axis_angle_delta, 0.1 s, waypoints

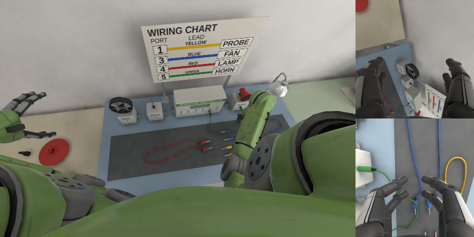R 358 -437 66, 1 -15 -99, -100 -6 0, 28, tips 19 -22 146, 18 22 147, -18 22 147, -18 -22 147. L 396 439 349, 70 -11 -71, 69 -15 71, 126, tips 18 74 147, 18 -74 147, -18 -74 147, -18 74 147. Base. Head -9 63. Camera 94 -9 779, 45 -7 -89, -15 -99 0

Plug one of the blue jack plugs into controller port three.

right position: 0.0 0.0 0.0; rotation: 0.45 0.20 0.87 0.6; thumb: 0.0 0.0 0.0; index: 0.0 0.0 0.0; middle: 0.0 0.0 0.0
left position: 0.0 -0.1 0.0; rotation: 0.25 -0.25 -0.94 0.3
base: 0.0 0.0 0.0
head: 0.4 -0.4
